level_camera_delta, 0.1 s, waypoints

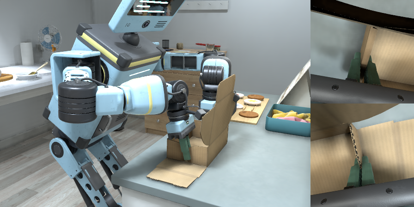R 105 420 901, 23 97 -12, -47 0 -88, 2. L 209 404 1094, 0 100 1, -48 1 -88, 9. Base. Camera 447, 0 27 96, 100 -1 0

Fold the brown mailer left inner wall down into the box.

R500505501501500501498 L500501499499500500499 B500500500
